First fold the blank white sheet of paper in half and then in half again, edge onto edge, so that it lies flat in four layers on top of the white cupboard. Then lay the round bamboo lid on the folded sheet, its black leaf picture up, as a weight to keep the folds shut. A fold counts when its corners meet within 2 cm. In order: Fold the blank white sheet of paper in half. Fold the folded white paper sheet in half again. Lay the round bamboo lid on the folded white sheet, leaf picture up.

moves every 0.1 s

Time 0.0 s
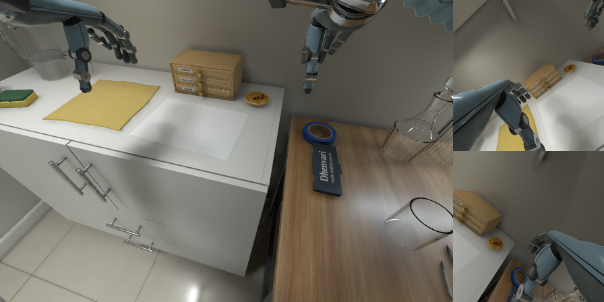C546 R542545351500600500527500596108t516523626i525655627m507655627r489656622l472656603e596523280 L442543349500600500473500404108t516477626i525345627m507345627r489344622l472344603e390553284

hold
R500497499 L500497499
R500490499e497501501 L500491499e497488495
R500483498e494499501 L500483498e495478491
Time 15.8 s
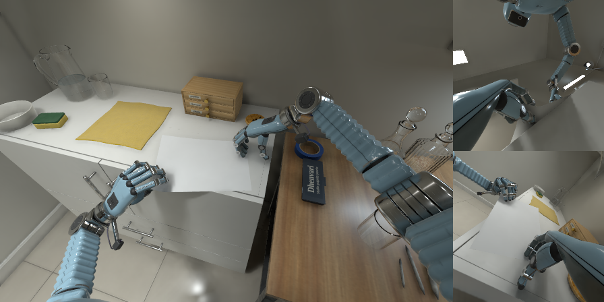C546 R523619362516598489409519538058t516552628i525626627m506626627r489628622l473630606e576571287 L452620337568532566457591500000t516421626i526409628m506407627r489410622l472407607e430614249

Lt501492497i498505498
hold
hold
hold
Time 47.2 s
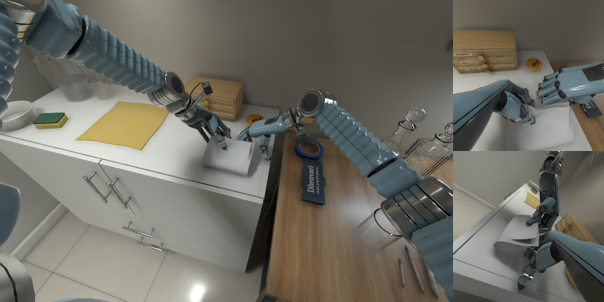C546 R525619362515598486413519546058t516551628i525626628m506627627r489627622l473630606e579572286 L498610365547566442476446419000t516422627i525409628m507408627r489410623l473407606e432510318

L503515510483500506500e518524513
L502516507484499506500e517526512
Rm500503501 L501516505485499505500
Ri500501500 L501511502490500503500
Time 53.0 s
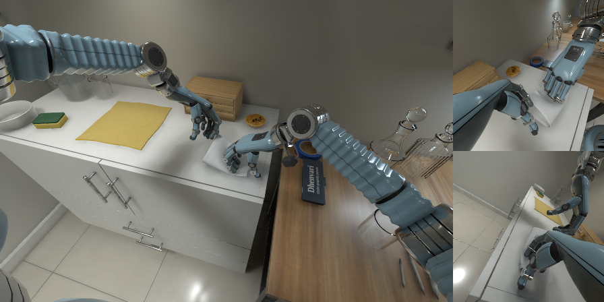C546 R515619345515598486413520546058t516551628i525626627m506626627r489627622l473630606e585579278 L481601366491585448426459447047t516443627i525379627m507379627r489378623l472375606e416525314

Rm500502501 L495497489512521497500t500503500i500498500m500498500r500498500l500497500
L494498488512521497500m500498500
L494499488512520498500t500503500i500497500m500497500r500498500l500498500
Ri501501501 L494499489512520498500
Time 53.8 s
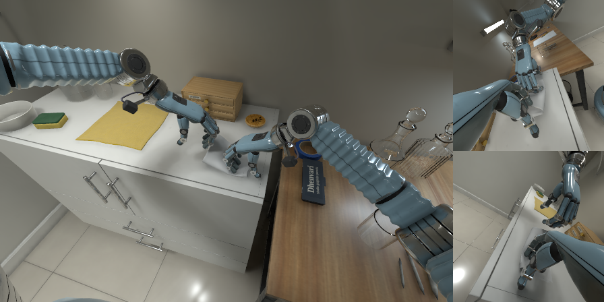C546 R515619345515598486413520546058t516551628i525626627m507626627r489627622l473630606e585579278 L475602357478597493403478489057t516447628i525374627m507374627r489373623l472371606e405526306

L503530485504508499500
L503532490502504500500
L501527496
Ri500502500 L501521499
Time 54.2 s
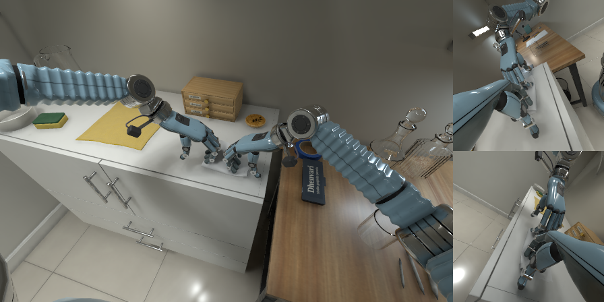C546 R515619345515598486413520546058t516551628i525626628m507626627r489627622l473630606e585579278 L476615354479598497403478494057t516448628i525374627m507375627r489373623l472371606e405531306

L500517500
L500510500m500499500
Rm500502500 Li500499501
L500501500m500498501
hold
Lm500498501
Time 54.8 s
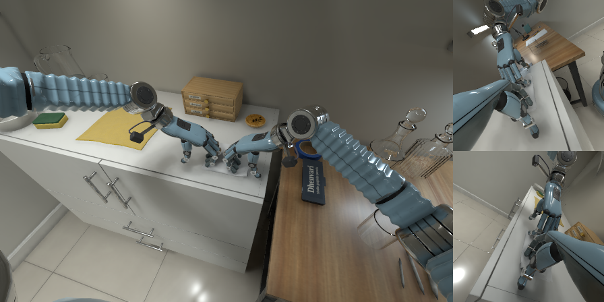C546 R515619345516598486413520546058t516551628i525626627m507627627r489627622l473630606e585579278 L476618354479598497402479493057t516448628i524374628m507374628r489373623l472371606e405533307

Rm500501501 L500502500
Li501499500
L499502500
L499503500
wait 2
Ri500502501
Lm500499500
R501503499
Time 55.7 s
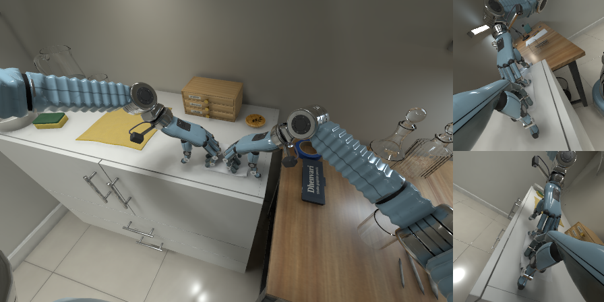C546 R515619345515598486413520546058t516551628i525626627m507627627r489627622l473630606e585579278 L476618354479598497402479493057t516448628i525374627m507374628r489373623l472371606e405534307

R501498499m500501501
R503492499 L499503499
R513492496 Li500498500m499499500
R522496492i500499500m500499500
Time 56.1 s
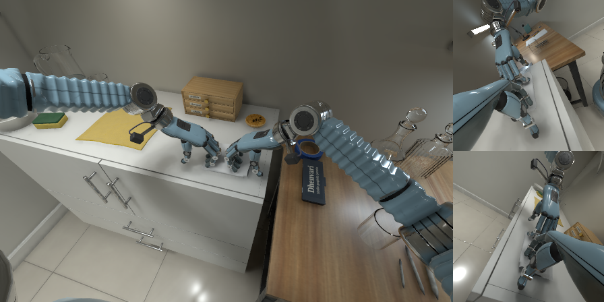C546 R518617344517598485414522546060t516551628i525628628m507628628r489627622l473630606e587578277 L476618354479598497402479493057t516448628i525374627m507374627r489373623l472371606e405534306

R518505493
R508511498i500498499m500498499
R501510500i500498499m500499499 L498503500
L498503500
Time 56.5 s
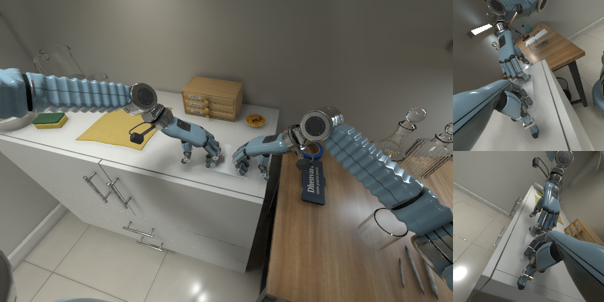C546 R522619342516598485414521546059t516551628i525627627m507626627r489627622l473630606e589579274 L476619354479598497402479494058t516448628i525373627m506373627r489373623l472371606e405534306

Ri500498500 Li500500501
Ri500498501
L498504500m500501500
R501504500i500497501 Li500501501
L498503500
R501504499
Ri499497501m500501501 L498504500
hold
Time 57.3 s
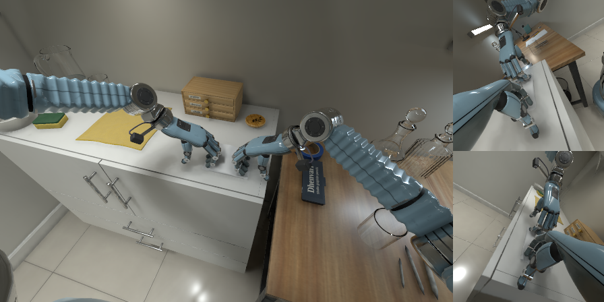C546 R522619342515598486414520546058t516551628i525627627m506626627r489627622l473630606e589580274 L476619354480598497402480494058t516448628i525373627m506373627r489373623l472371606e405534307

R501504499499499498500 L498503500m501501501
hold
hold
R502484500i500497502m500502501 L498492500i500501500
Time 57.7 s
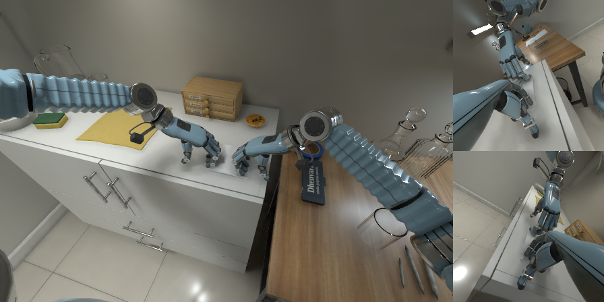C546 R522619342516598486413521545058t516551628i525627627m506625627r489627622l473630606e589579274 L476619354480598497402480494057t516448628i525373628m507374627r489373623l472371606e405534307

R502465501500500498500 L498481500
R506457508504500498500m500501500 L499474500
R512461515508500497500i500501499m500499499 L499473499m499500500
R518467524511499497500i500502499 L496474501
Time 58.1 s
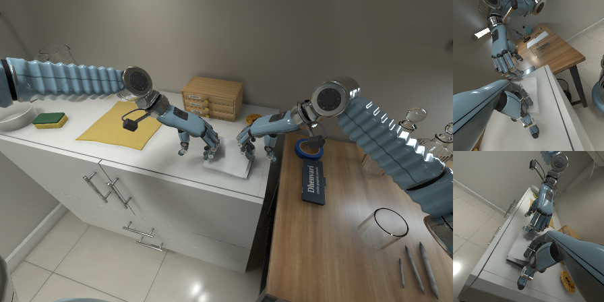C546 R525603346519598491414521547057t516551628i525624629m506627628r489627622l473630606e592572278 L476609354479598497403479494057t516448628i525374628m507374628r489373623l472371606e403529304

R520475529514499496500i500502499 L492476502
R516486535515499495500 L485480502
R509496539516499495500 L480484502
R503504543516499495500 L477488503
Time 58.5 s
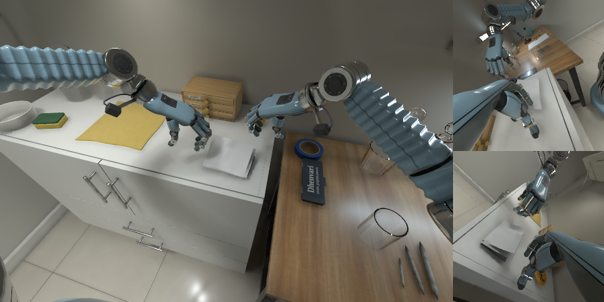C546 R532596362525596512414516549058t516551628i525626628m506626627r489627622l473630606e591567280 L470600355479598497403479494057t516448628i525374628m506374628r489373623l472371606e400526301

R500507544516499495500 L477489503
R500508544517499496500 L477488503499500500500e495492492
R500509544517499496500 L476488503
R500510544517499495500 L477488503
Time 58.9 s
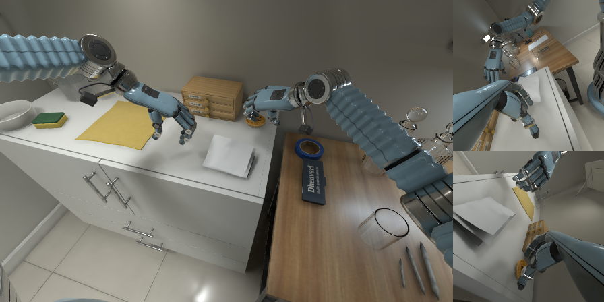C546 R532599382531589534415510551058t516551628i525626628m506626627r489627622l473630606e584568285 L459594356479598497402479494057t516448628i525374628m506374628r489373623l472371606e398523297

R499509544517499495500 L477488503
R499510544517499495500 L477489502
R500512542516499495500 L477489502
R500522533513499496500 L477489503
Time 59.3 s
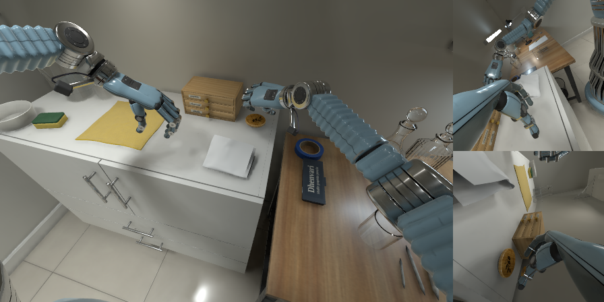C546 R532604404536575556414504551058t516551628i525626628m506626627r489627622l473630606e573567290 L448589357479598497402479494057t516448628i525374628m506374628r489373623l472371606e395522293

R500529521509499498500 L478489503
R500522510 L487493501
hold
hold
